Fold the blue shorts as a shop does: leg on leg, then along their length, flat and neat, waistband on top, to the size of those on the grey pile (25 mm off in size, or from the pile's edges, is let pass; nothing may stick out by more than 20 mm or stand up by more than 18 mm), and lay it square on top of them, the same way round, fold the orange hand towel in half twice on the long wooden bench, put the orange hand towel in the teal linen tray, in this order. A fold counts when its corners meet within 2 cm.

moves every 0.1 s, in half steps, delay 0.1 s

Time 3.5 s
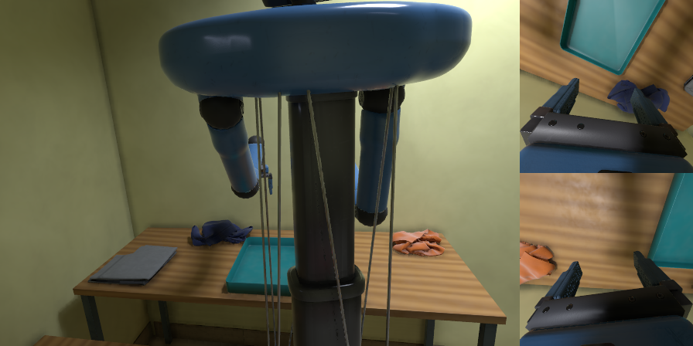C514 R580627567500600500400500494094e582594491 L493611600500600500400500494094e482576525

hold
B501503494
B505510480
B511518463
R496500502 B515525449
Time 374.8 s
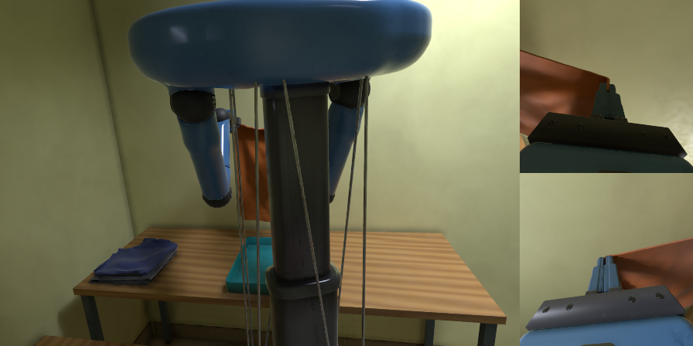C514 R535532609519524595494597476002e547584514 L472532621519524595503403524003e459578512

hold
hold
hold
hold
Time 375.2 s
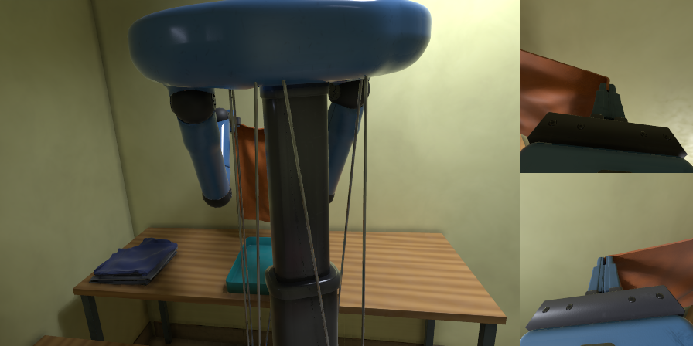C514 R535532609519524595494597476002e546584514 L472532622519524595503403524003e459578512

hold
hold
hold
hold
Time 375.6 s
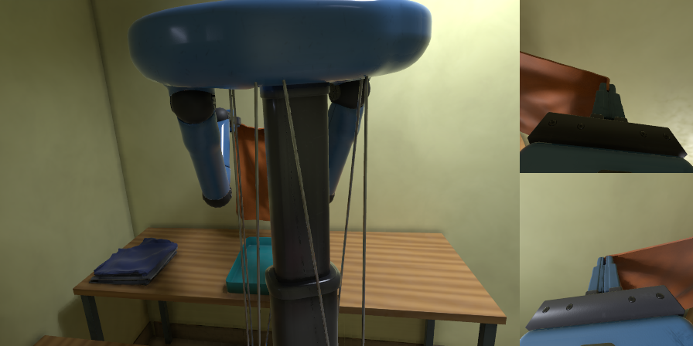C514 R535532609519524595494597476002e546584514 L472532622519524595503403524003e459578512

hold
hold
hold
hold
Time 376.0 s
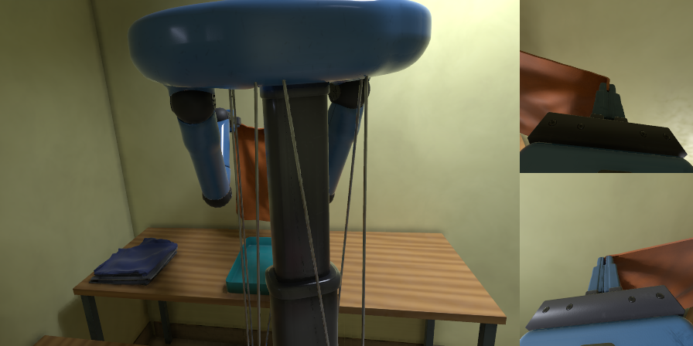C514 R535532609519524595494597476002e546584514 L472532622519524595503403524003e459578512

hold
hold
hold
hold
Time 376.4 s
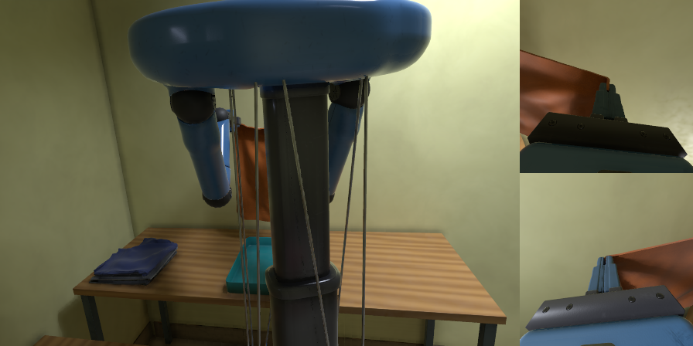C514 R535532609519524595494597476002e546584514 L472532622519524595503403524003e459578512

hold
hold
hold
hold
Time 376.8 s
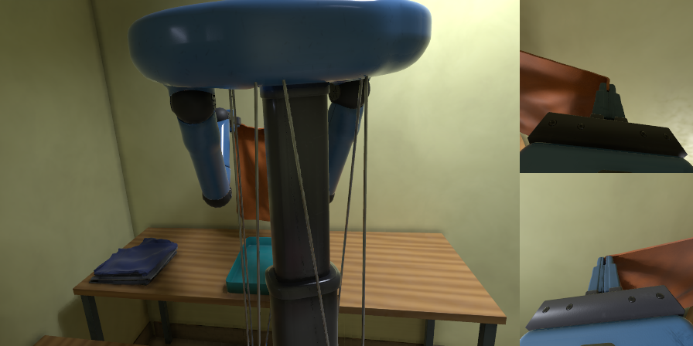C514 R535532609519524595494597476002e546584514 L472532622519524595503403524003e459578512

hold
hold
hold
hold
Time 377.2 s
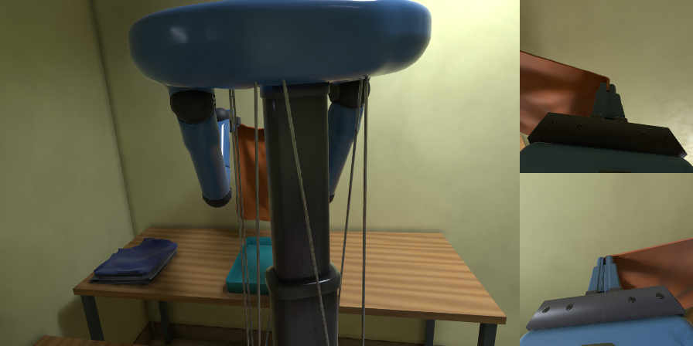C514 R535532609519524595494597476002e546584514 L472532622519524595503403524003e459578512

hold
hold
hold
B500500498
B500501492
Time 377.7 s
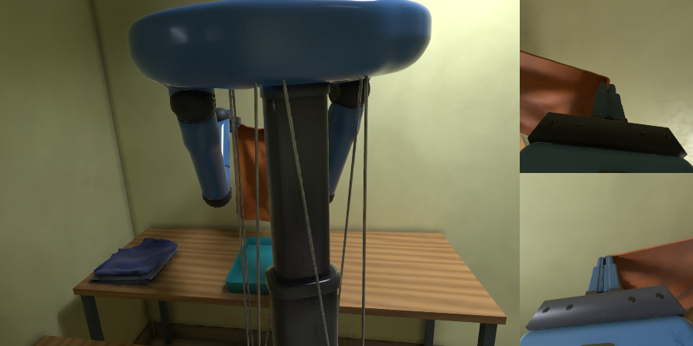C514 R535532609519524595494597476002e546584514 L472532622519524595503403524003e459578512

B499501483
B498502473
B498502464
B498503456
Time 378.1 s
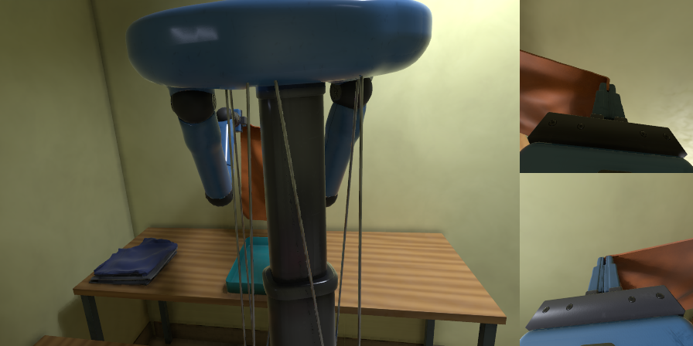C514 R544532607525524594493597477002e549584512 L482532623525524594505403523003e461578514

B498503449
B498504442
B497505435
B497505430
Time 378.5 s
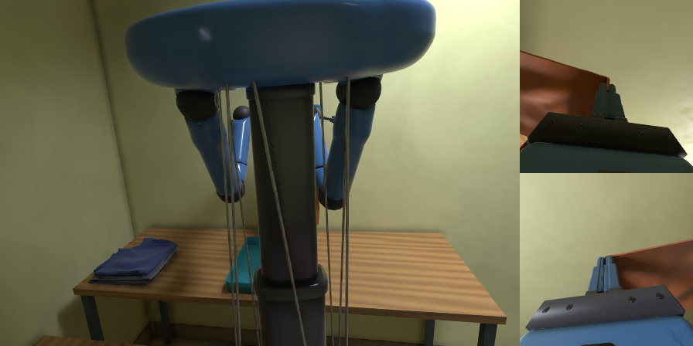C514 R567532598540524588489597478002e556584505 L509532625540524588508403522003e470578521

B497505427
B497505424
B496506421
B496506420
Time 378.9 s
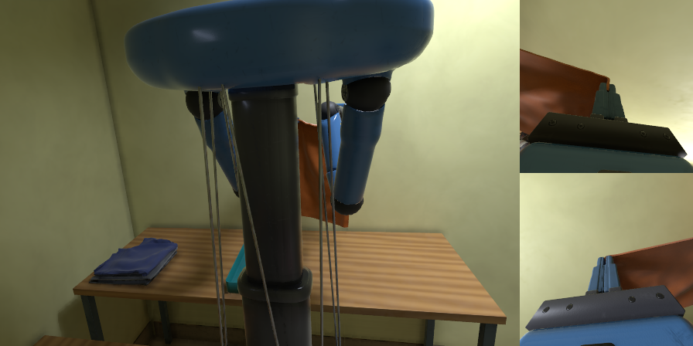C514 R596532581559524577484597481002e563584492 L545532620559524577513403520003e483578527

B496506420
B497505421
B497505424
B497505427
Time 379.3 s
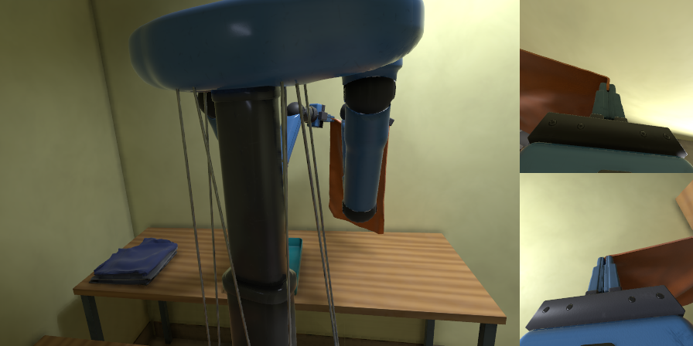C514 R622532555576524560480597486002e569584477 L582532605576524560518403516003e499578531

B497505431
B497505437
B497504443
B498503450
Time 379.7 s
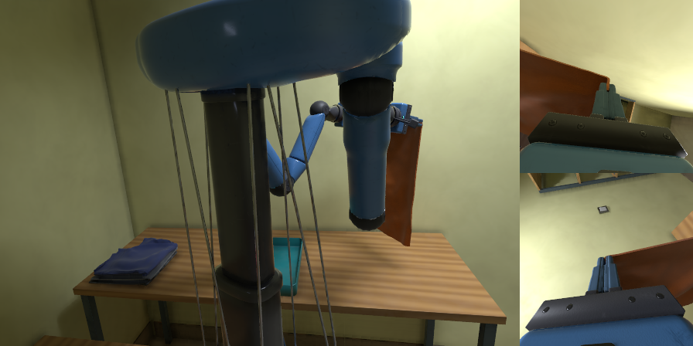C514 R638532529587524544478597490002e570584463 L609532587587524543521403512003e513578530

B498503458
B498503467
B499502475
B500501484
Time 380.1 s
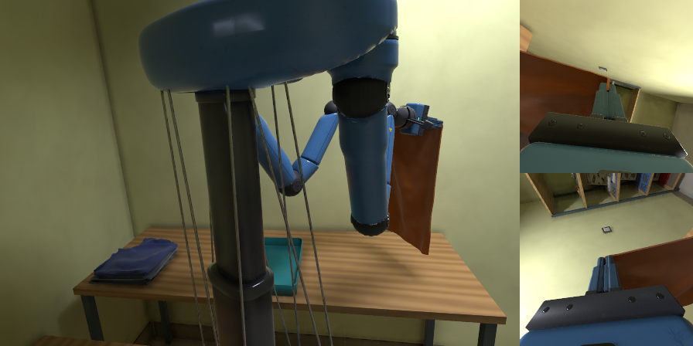C514 R645532513591524533477597493002e569584455 L623532573592524533522403509003e522578529

B500500493
hold
hold
hold
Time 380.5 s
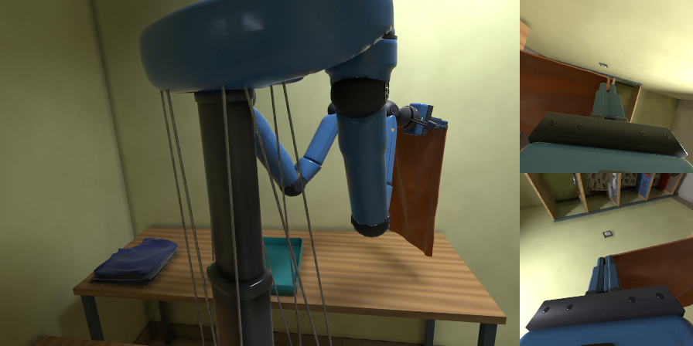C514 R646532510592524531477597493002e569584453 L626532571592524531522403509003e524578528

hold
hold
hold
hold
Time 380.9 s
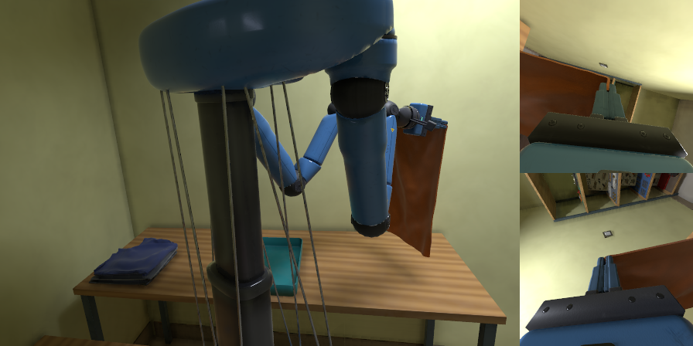C514 R646532510592524531477597493002e569584453 L625532571592524531522403509003e524578528

hold
hold
hold
hold
